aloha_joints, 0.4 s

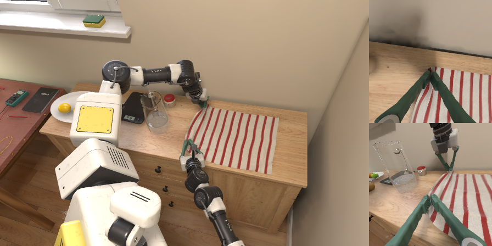R joints 86 -18 -84 74 -7 -28 -127, 488 438 57, 31 90 -31, 94 -33 0, 2. L joints -29 121 50 85 -61 -5 -23, 677 614 54, 33 21 -92, 67 -74 7, 1. Torso joints 305. Camera 238 -212 1038, 23 60 -77, 87 -47 -11
[-0.506, 2.109, 0.880, 1.476, -1.063, -0.084, -0.403, 0.01, 1.507, -0.317, -1.467, 1.288, -0.129, -0.487, -2.221, 0.01, 0.305]

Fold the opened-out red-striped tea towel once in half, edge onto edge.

[-0.461, 2.055, 0.931, 1.500, -1.090, -0.066, -0.420, 0.00, 1.531, -0.303, -1.442, 1.349, -0.134, -0.514, -2.212, 0.04, 0.306]
